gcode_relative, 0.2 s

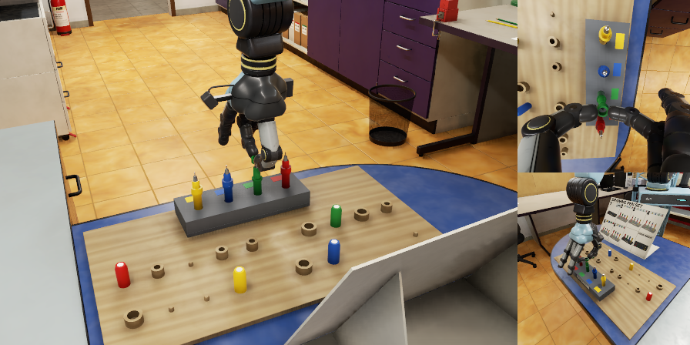R 686 -347 120, 8 -3 -100, 79 -61 8, 14, tips 0 -21 158, 30 100 174, 0 16 160, -30 110 169. Camera 254 378 566, 44 -75 -49, -87 -49 -3

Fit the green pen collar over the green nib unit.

G91 G1 X-0.1 Y0.0 Z-5.1 A0.0 B0.0 C0.0 S0.4
